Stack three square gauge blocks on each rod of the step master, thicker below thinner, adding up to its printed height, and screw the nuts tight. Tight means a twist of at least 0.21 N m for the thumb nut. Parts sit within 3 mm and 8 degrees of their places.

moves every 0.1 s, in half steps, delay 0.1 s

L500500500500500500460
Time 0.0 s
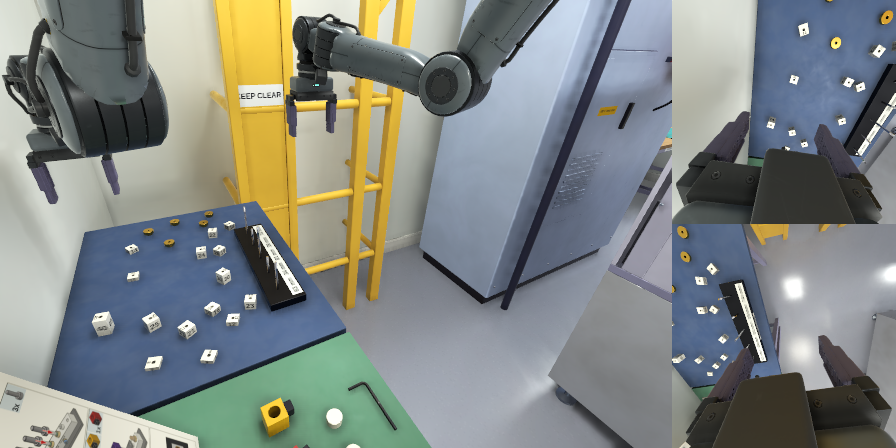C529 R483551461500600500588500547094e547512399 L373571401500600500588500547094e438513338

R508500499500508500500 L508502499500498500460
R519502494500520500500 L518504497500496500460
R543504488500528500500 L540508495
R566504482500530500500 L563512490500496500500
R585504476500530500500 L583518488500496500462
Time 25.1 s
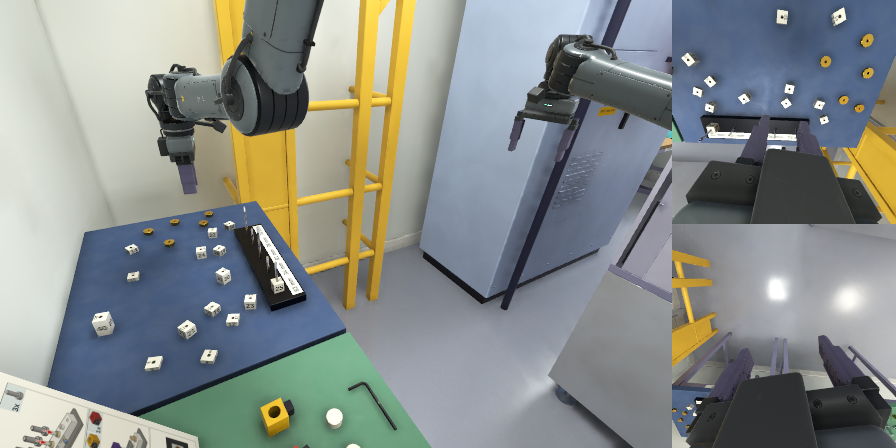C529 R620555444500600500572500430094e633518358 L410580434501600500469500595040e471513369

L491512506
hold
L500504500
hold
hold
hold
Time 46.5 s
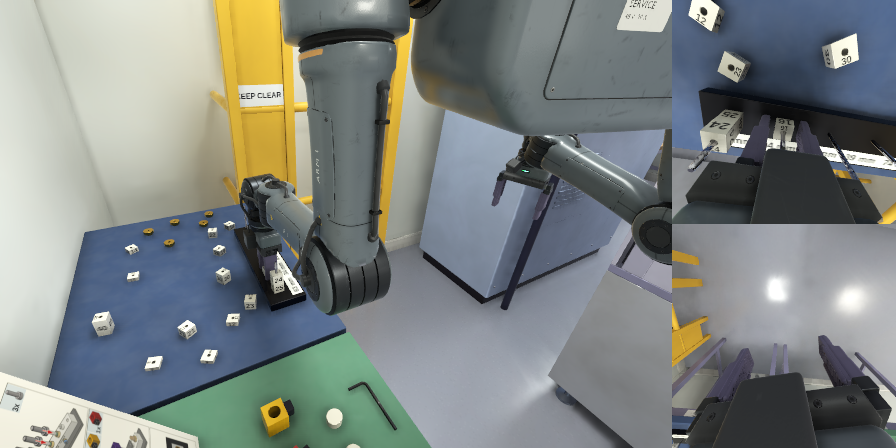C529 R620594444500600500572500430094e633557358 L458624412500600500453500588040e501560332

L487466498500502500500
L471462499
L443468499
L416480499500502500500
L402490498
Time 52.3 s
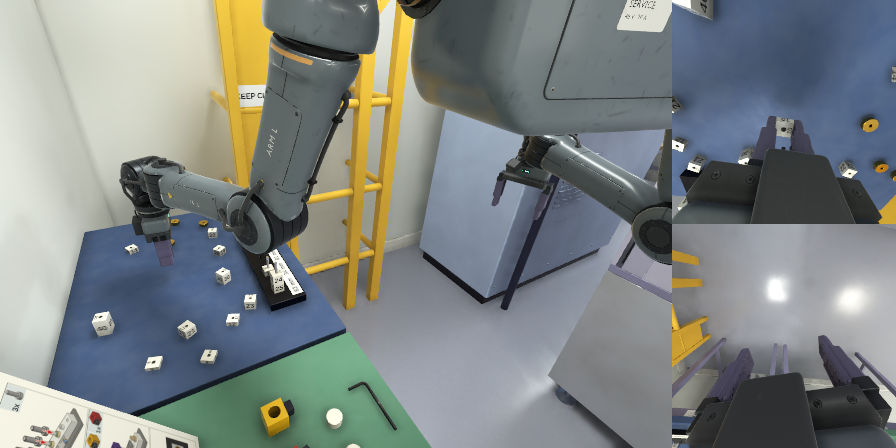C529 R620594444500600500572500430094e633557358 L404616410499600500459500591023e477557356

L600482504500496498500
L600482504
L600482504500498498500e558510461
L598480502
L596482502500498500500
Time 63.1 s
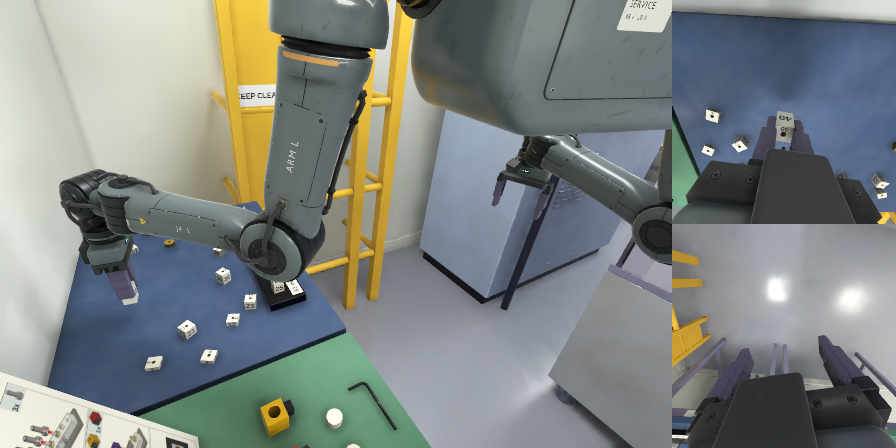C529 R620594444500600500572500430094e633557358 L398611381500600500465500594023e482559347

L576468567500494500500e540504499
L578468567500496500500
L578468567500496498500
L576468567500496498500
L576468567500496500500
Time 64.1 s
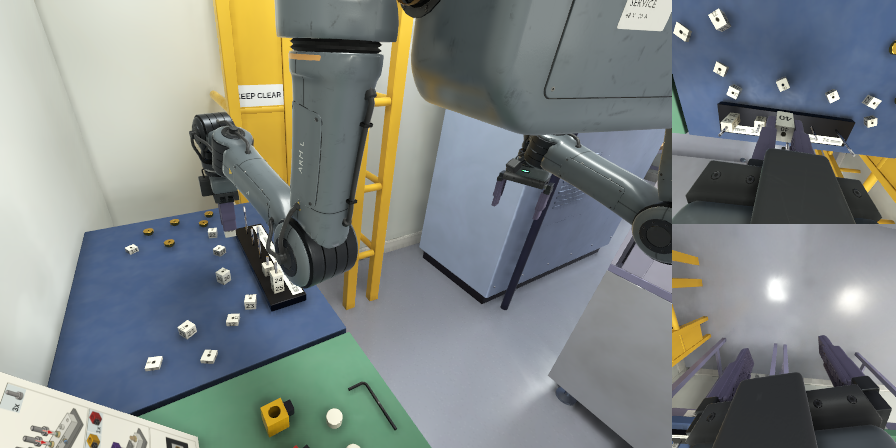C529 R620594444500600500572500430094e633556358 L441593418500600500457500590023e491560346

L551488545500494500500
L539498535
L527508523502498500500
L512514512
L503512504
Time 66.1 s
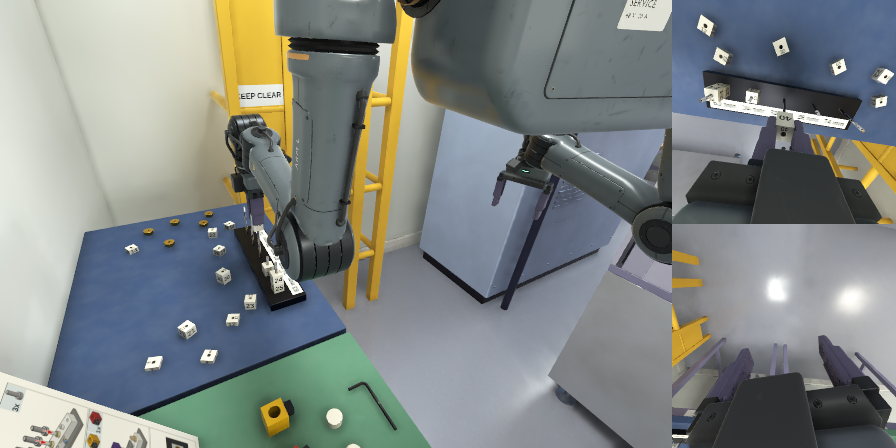C529 R620594444500600500572500430094e633556358 L451597427500600500454500589023e491560347

hold
hold
L500508500
L500520500
L500536500
L500546500
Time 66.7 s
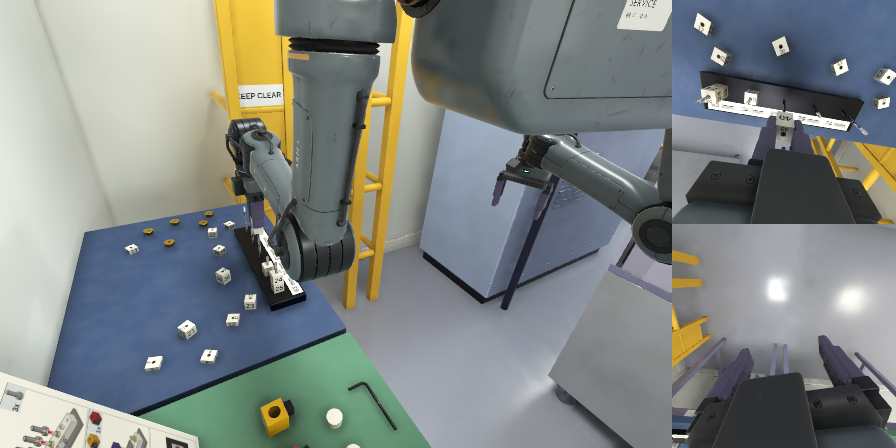C529 R620594444500600500572500430094e633556358 L451601427500600500454500589023e491560347

L500550500
L500550500
L500546500
L500540500
L500532500
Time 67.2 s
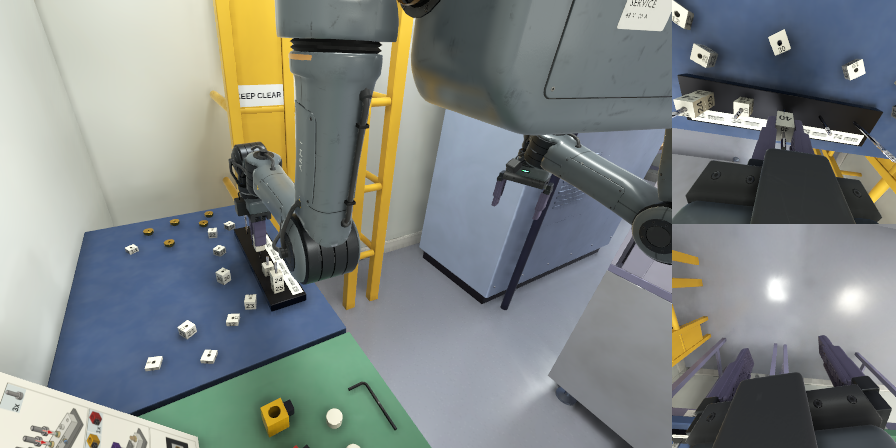C529 R620594444500600500572500430094e633556358 L451615427500600500454500589023e493560346

L500524500
L500516500
L500510500
hold
hold
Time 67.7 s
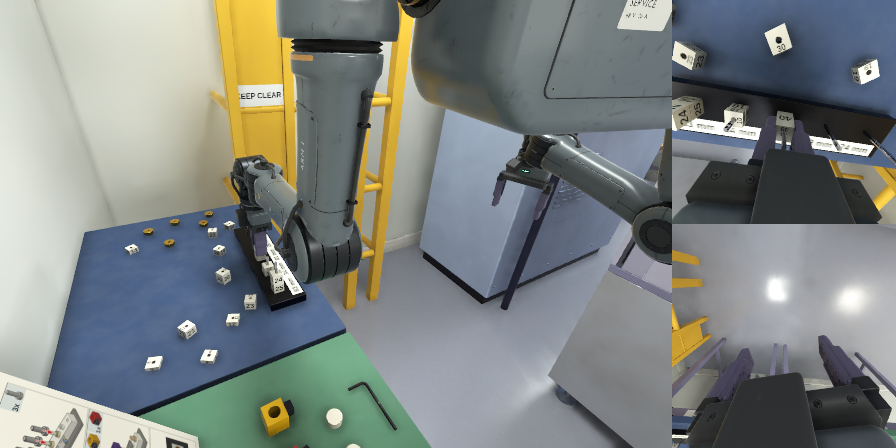C529 R620594444500600500572500430094e633556358 L451620427500600500454500589023e493560347

L500500500500498500517
hold
hold
hold
hold
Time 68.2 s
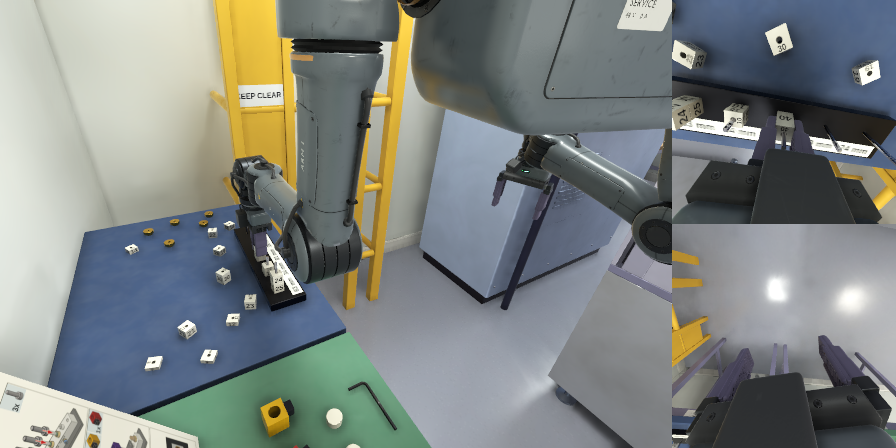C529 R620594444500600500572500430094e633556358 L451620427500600500453500588032e493560347

hold
hold
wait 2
L500490500
L500478500
L498466498500494500500
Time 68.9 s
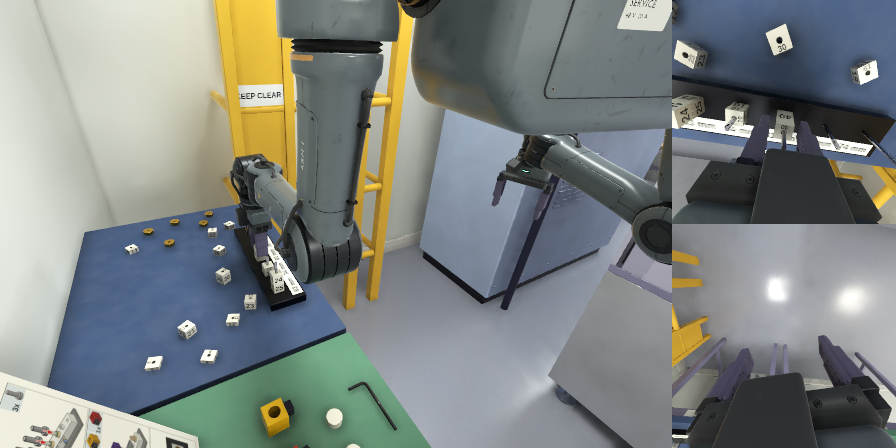C529 R620594444500600500572500430094e633556358 L451618427500600500453500588040e493560347

L490458492500484500500
L473464477500476500500
L456480461498472500500
L446496451498470498500
L442506450500468500500
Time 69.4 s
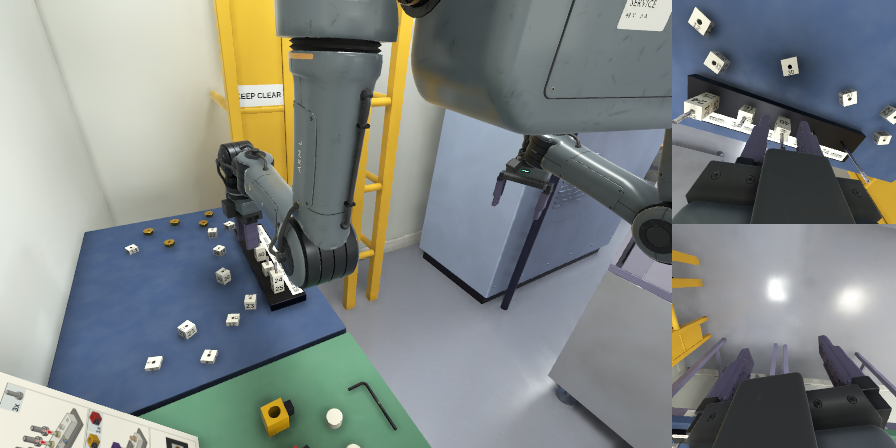C529 R620594444500600500572500430094e633556358 L442610419500600500435500576040e492560344

L449516455500468500500
L458520461500468500500
L469522475500470500500
L481526483500472500500
L490520492500482502500
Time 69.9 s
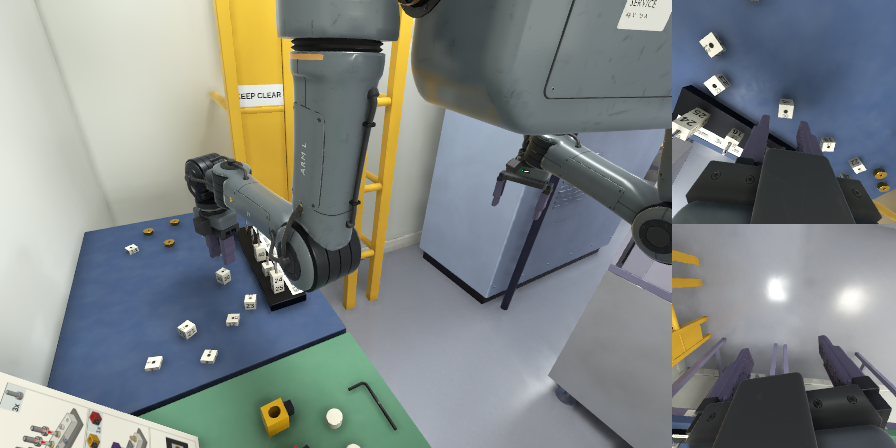C529 R620594444500600500572500430094e633556358 L431616410501600500415500553040e492560344

L500514498
hold
hold
hold
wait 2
L500514500
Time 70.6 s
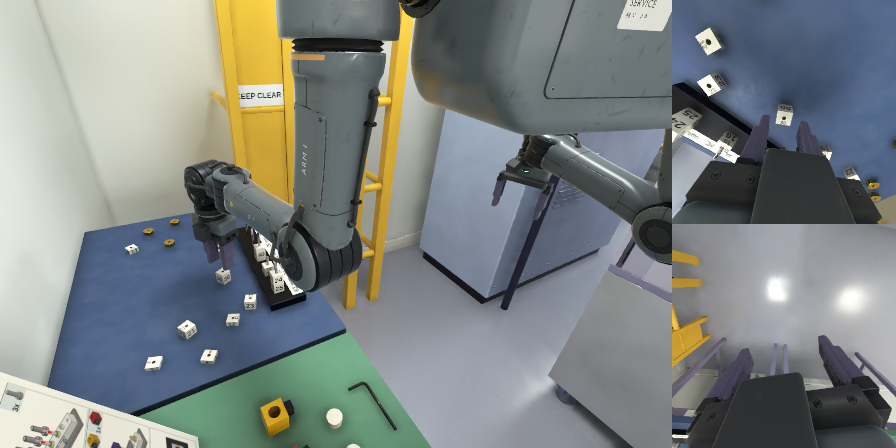C529 R620594444500600500572500430094e633556358 L431618409500600500414500551040e493560344

L500526500
L500534500
L498534500
L500526500
L500516500
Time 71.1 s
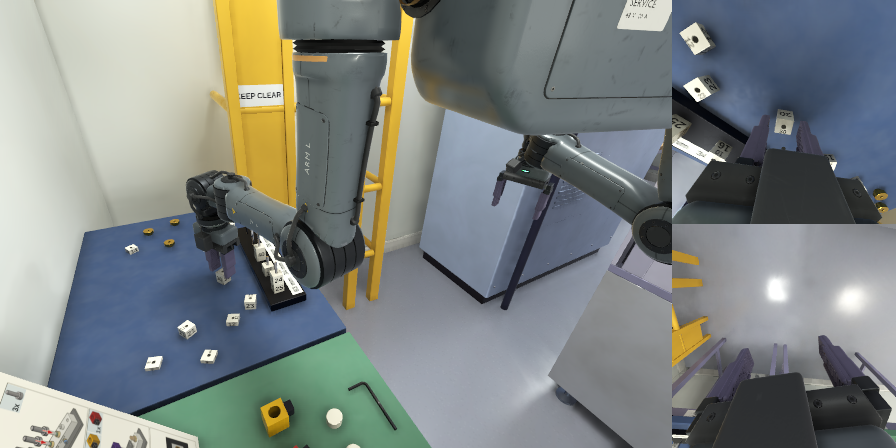C529 R620594444500600500572500430094e633556358 L431625410500600500414500551040e494560346

L500508500
hold
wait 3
L500500500500500500460
hold
hold
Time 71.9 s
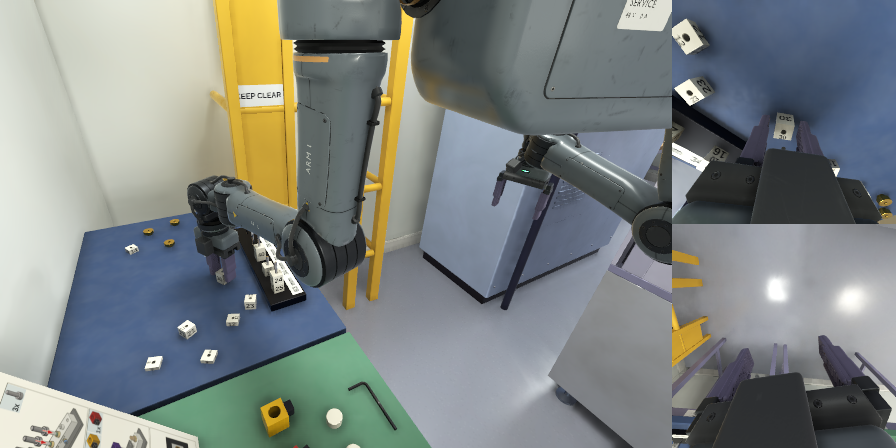C529 R620594444500600500572500430094e633556358 L431627410500600500414500551040e494560346

hold
hold
hold
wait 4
L500492500500502500500
L500480500500504500500
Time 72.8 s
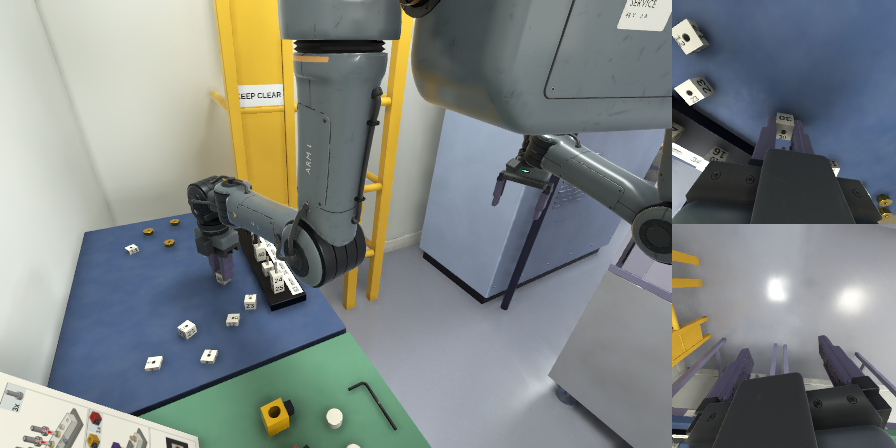C529 R620594444500600500572500430094e633556358 L431627410500600500414500551023e494560346

L500462510500508500500
L501440528500516500500
L503430550500522498500
L505434570500522498500
L506440584500522500500
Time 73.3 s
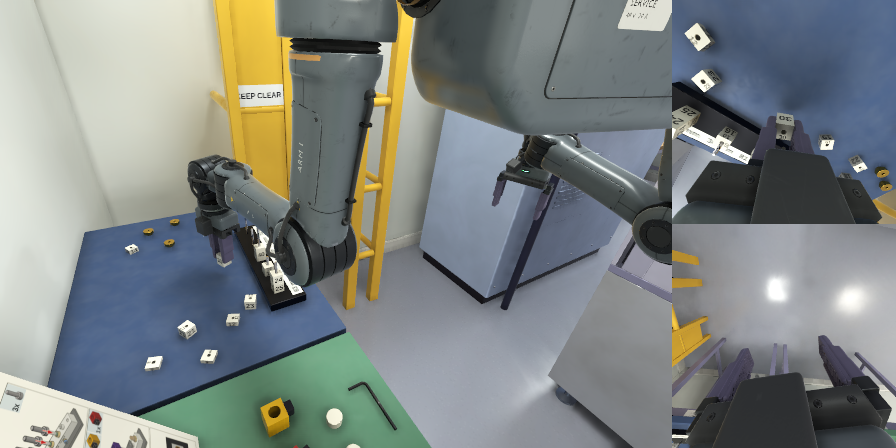C529 R620594444500600500572500430094e633556358 L432613418500600500422500563023e487559349

L506446588500522500500
L507452590500522500500
L507456592500522500500
L506460586500522500500
L506468576500524500500
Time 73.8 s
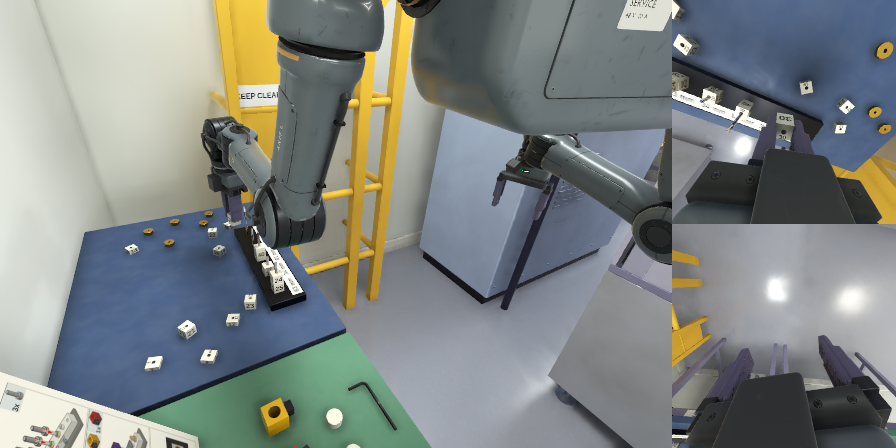C529 R620594444500600500572500430094e633556358 L434599443500600500437500578023e478554367

L506480564502524500500
L506492552502522500500
L504504534500516500500
L501510516500508500500
L501510504
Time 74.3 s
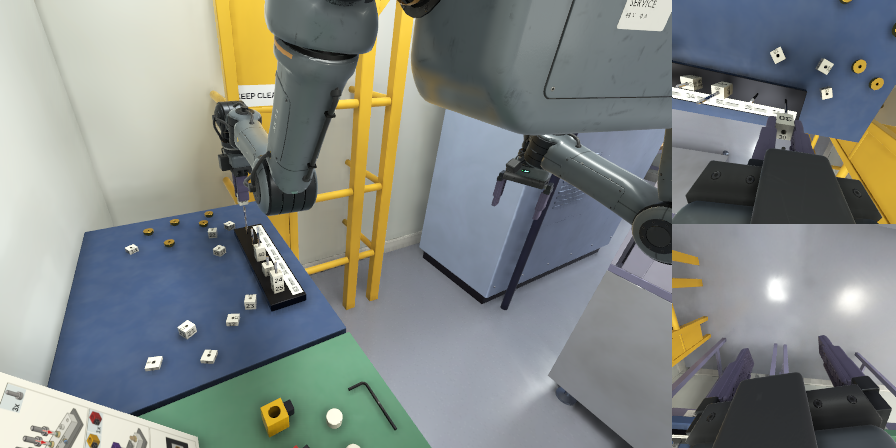C529 R620594444500600500572500430094e633556358 L435596457500600499453501588023e476549377

L500504500
hold
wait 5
L500502500
L500504502
L500506502
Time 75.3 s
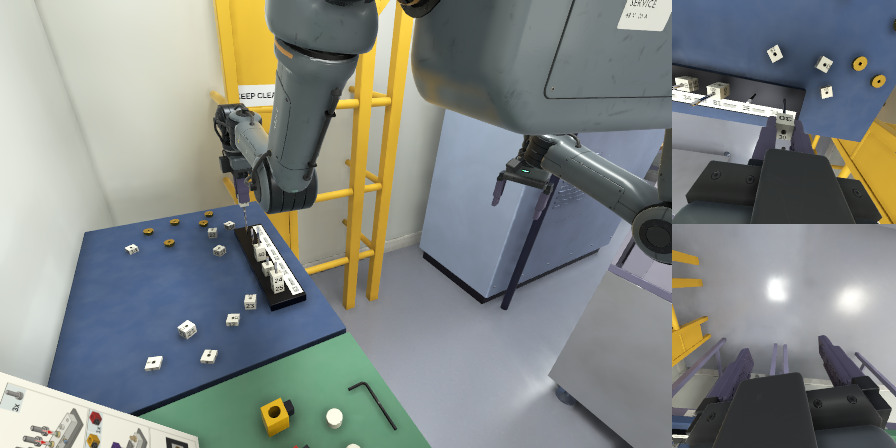C529 R620594444500600500572500430094e633556358 L435598457500600500453500588023e477550377

L500508500
L500510500
L500512500
L500508500
hold
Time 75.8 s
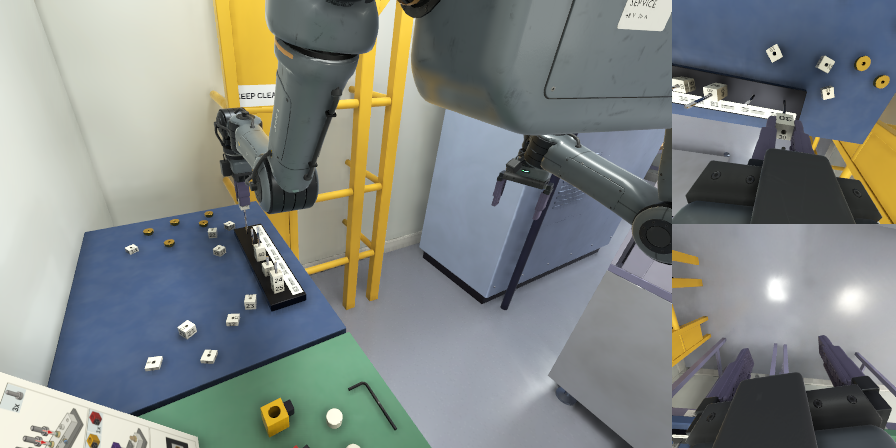C529 R620594444500600500572500430094e633556358 L435600457500600500453500588023e477550377

hold
hold
L500512500
L500528500
L500544500
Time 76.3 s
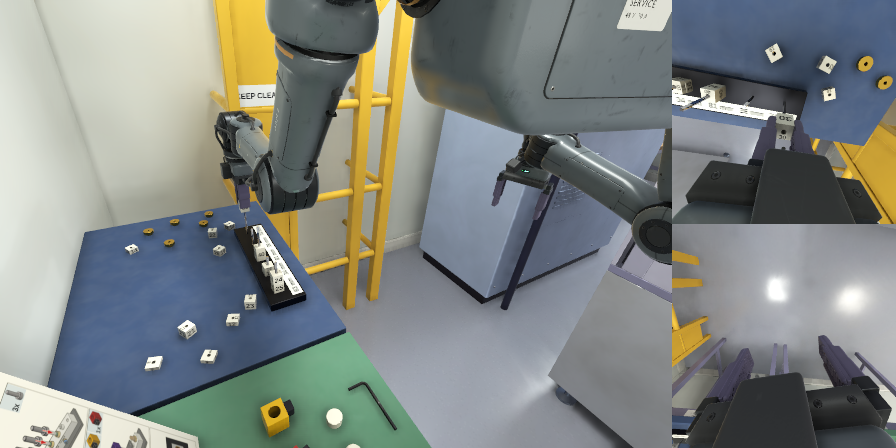C529 R620594444500600500572500430094e633556358 L435604457500600500453500588023e477550377

L500554500
L500556500
L500550500
L500542500e496500501
L500532500e494500499
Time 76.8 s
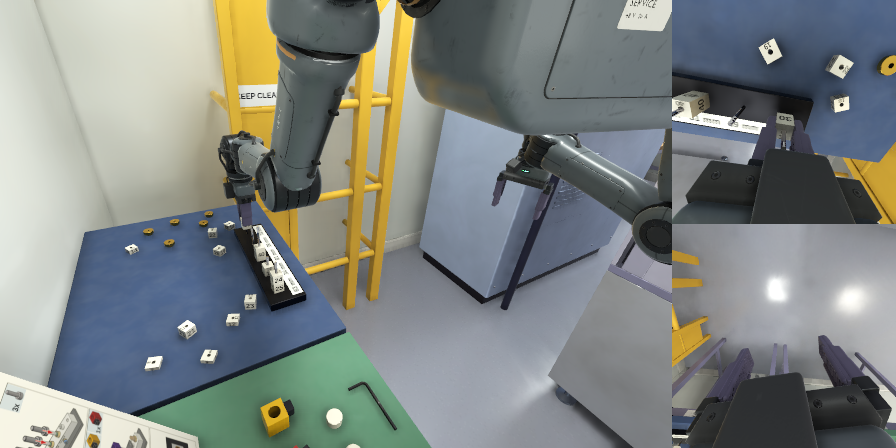C529 R620594444500600500572500430094e633557358 L435618457500600500453500588023e477549378

L500522500
L500512500
L500506500
hold
L500500500
hold
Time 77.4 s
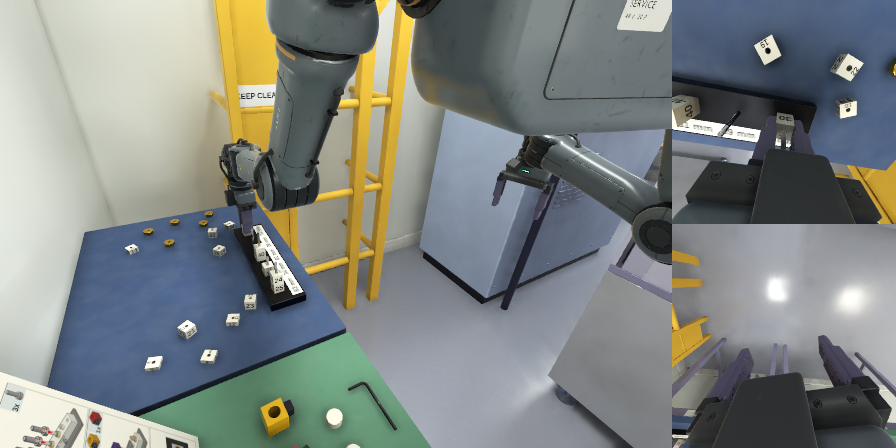C529 R620594444500600500572500430094e633557358 L435621457500600500453500588023e477549379

L500500500500502500517
hold
L500500500500500500500
hold
hold
hold
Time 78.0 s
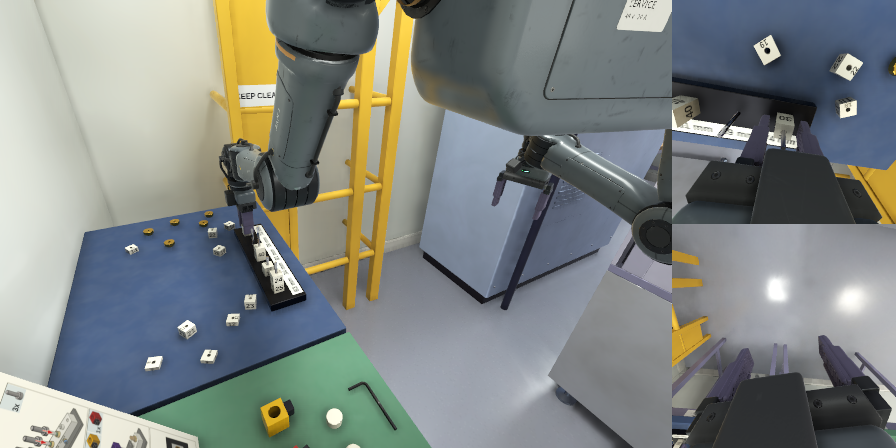C529 R620594444500600500572500430094e633557358 L435621457500600500454500589040e477549379

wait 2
L500498500
L500488500
L500472500
L500444500
L500420500
L498416500
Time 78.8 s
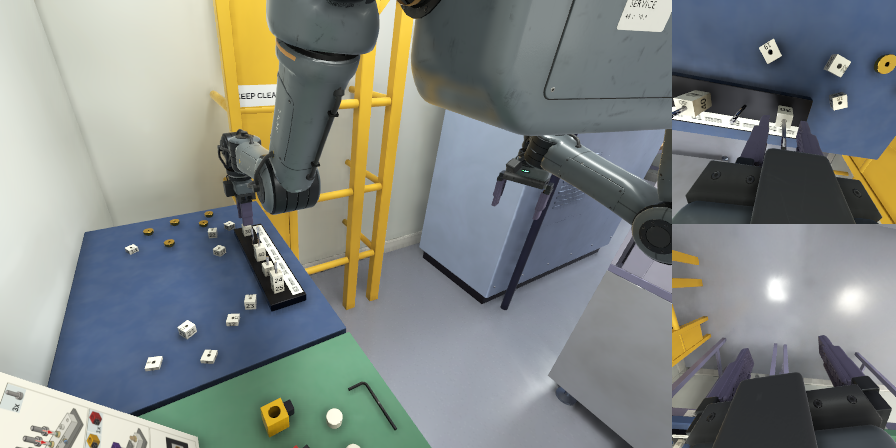C529 R620594444500600500572500430094e633557358 L435609457500600500454500589040e478550377

L498424500
L500444500
L500466500
L500484500
hold
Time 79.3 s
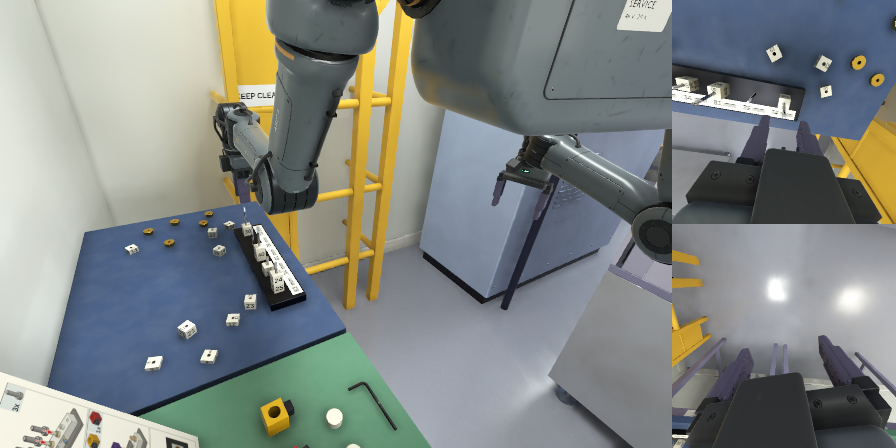C529 R620594444500600500572500430094e633557358 L435596457500600500454500589040e477550377

hold
hold
B499503495
B496512481
B493525464
B491534451
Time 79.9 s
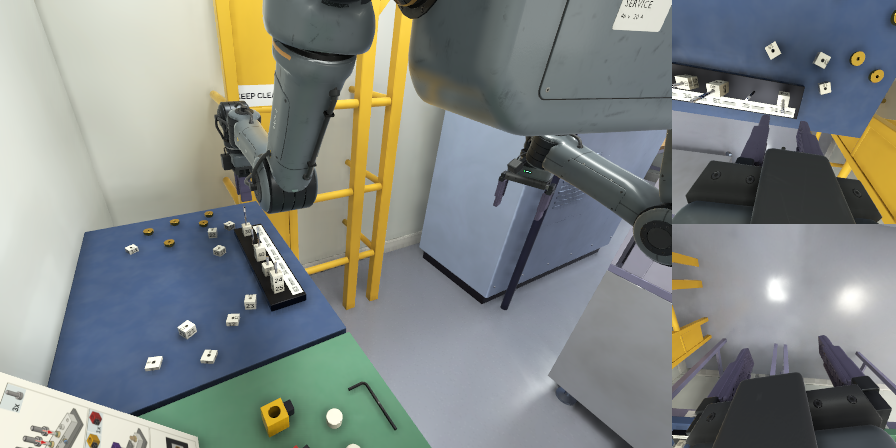C529 R621594440500600500569500428094e629557351 L437596460500600500457500590040e474550379

B491537446
B491533450
B493525463
B496513481
hold
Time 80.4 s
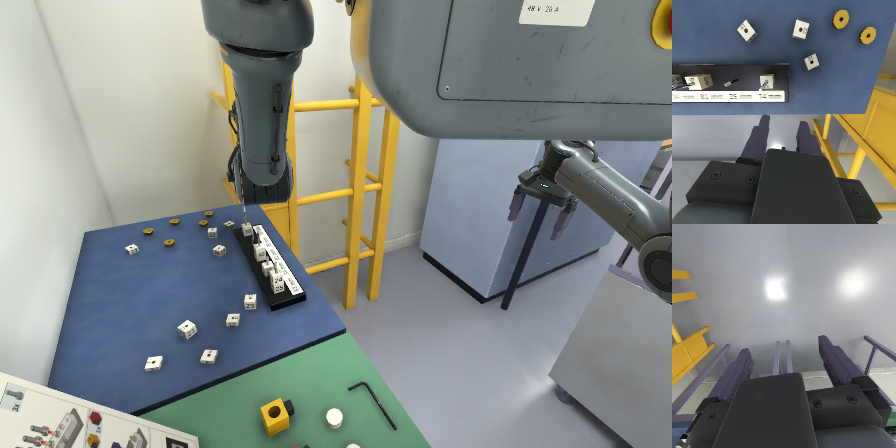C529 R619594419500600500556500417094e614557332 L441596470500600500473500596040e466550384

hold
hold
hold
hold
hold
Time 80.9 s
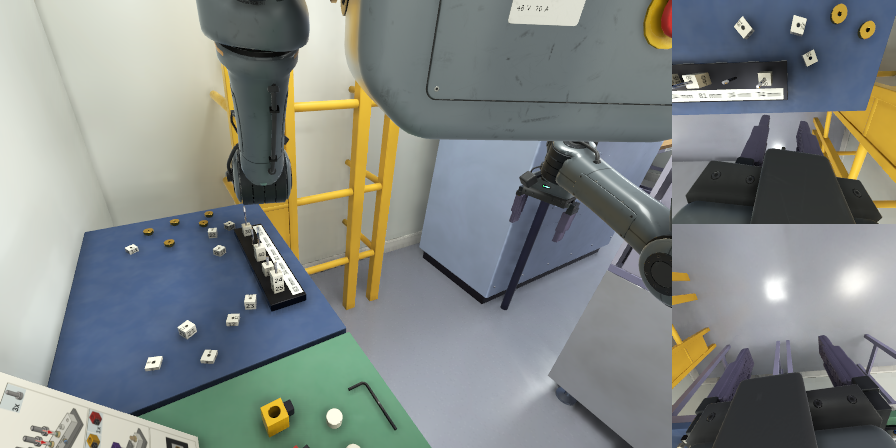C529 R619594419500600500555500417094e615557333 L442596471500600500473500596040e466550384

L489502496500510502500
L474504491501520504500
L452508481499522504500
L434512472498522502500
L418514466498522502500
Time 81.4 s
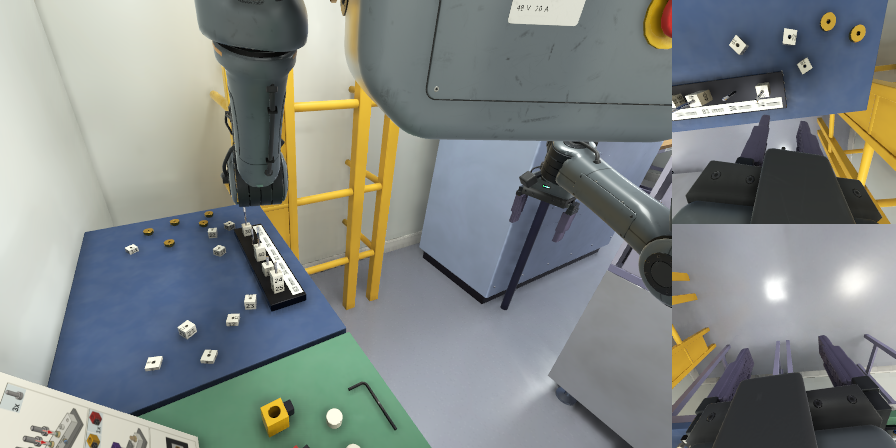C529 R620594419500600500555500417094e614557333 L434597468497600500487500599040e462550382

L410516466501522504500
L406516465501522504500
L407516462499522504500
L408514464501522504500
L408514464501522504500
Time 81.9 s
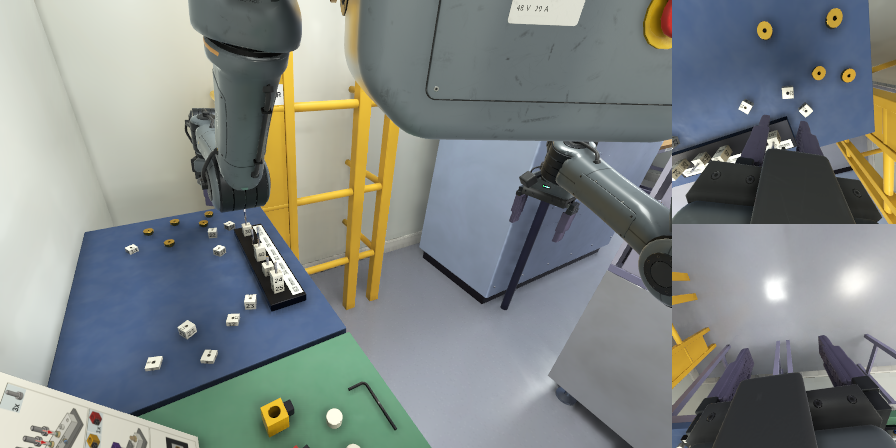C529 R619594419500600500555500417094e614557333 L409602458494600500509500600040e454550378

L408516464501522504500
L408516464501522504500
L408514464501522504500
L408514464501522504500
L410516466501522504500
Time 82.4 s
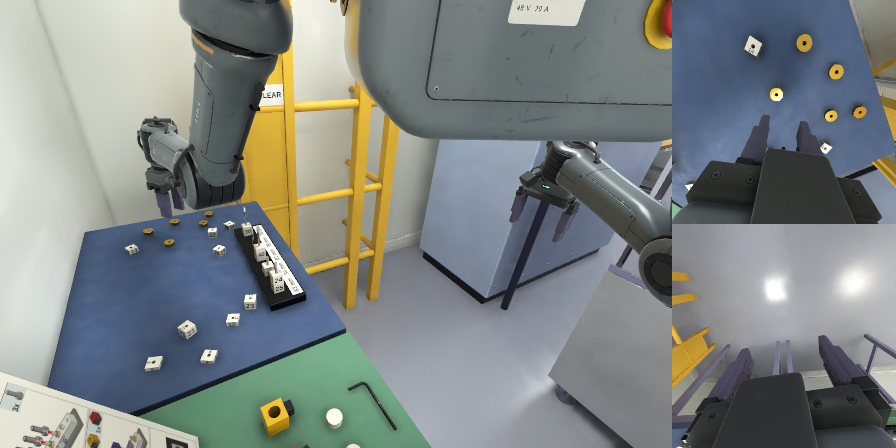C529 R620594419500600500555500417094e614557333 L383606448492600502530500595040e442546376

L414518467503522504500
L425518471503522504500
L438520475503522504500
L454522480503522504500
L469522487503520504500e468480494
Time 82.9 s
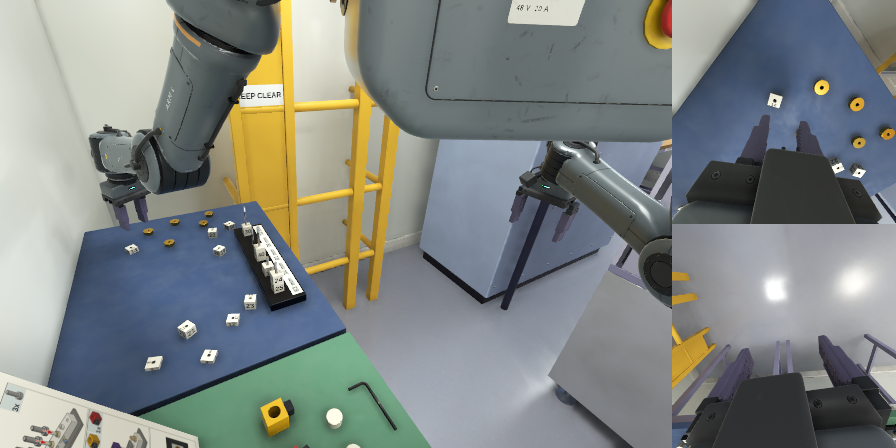C529 R619594419500600500555500417094e614557333 L362612440490599506550500587040e430539375

L485520495501512504500
L493514497500504502500
L500508500
hold
hold
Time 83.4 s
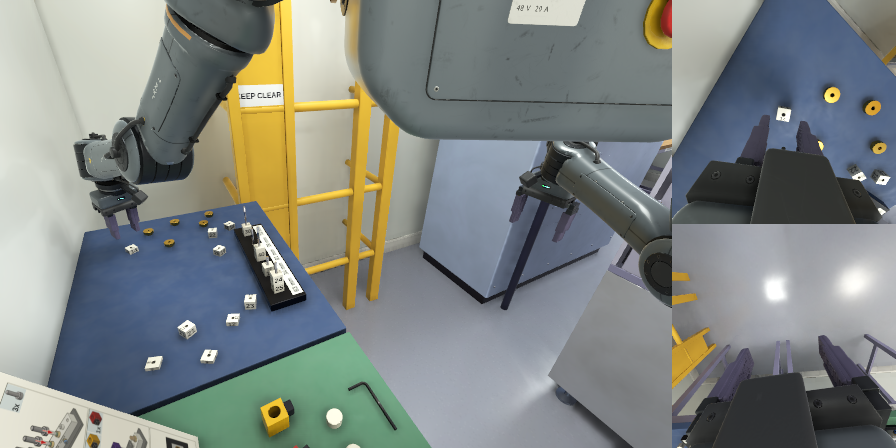C529 R620594419500600500555500417094e614557333 L359616438489599508557500582040e427537375

R500502500 L500502500
R500510500e500510500 L500510500e500510500
R500524500e500524500 L500522500e500524500
R500530500e502532500 L500530500e500534500
R500524500e502528500 L500526500e500528500
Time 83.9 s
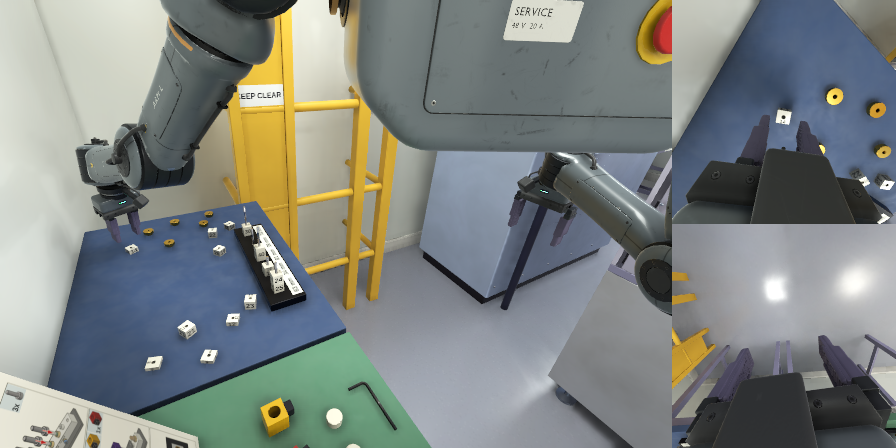C529 R619599419500600500555500417094e614561333 L359620438488599508557500582040e427541375

R500512500e500514500 L500512500e500514500
hold
R500500500
hold
hold
L500512500
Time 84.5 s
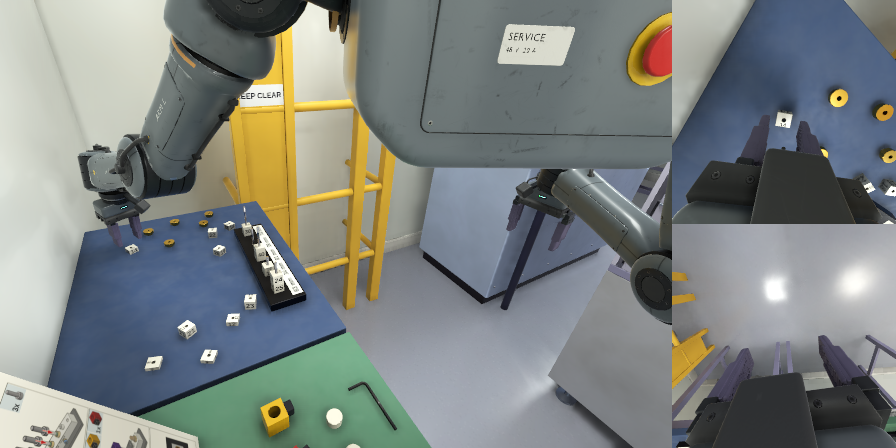C529 R620600419500600500555500417094e614563333 L359622438488599508557500582040e427543374

L500524500
L500530500
L500532500
L500526500
L500516502
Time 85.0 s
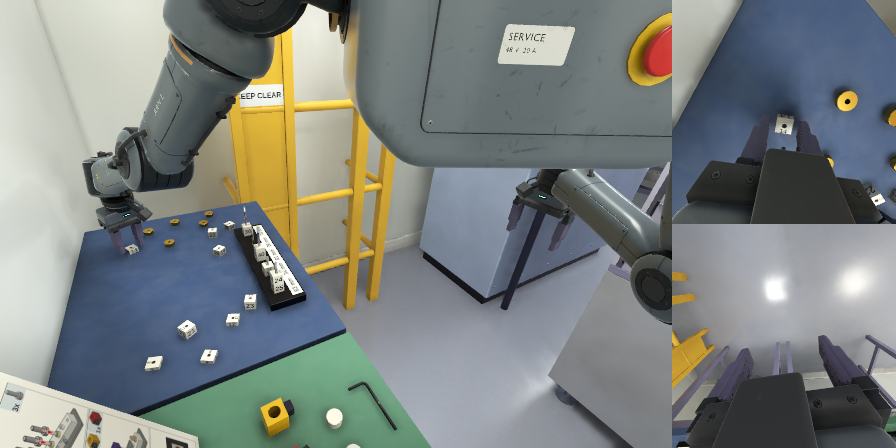C529 R620600419500600500555500417094e614563333 L359629438489599508557500582040e425540377

hold
L500500500
hold
hold
hold
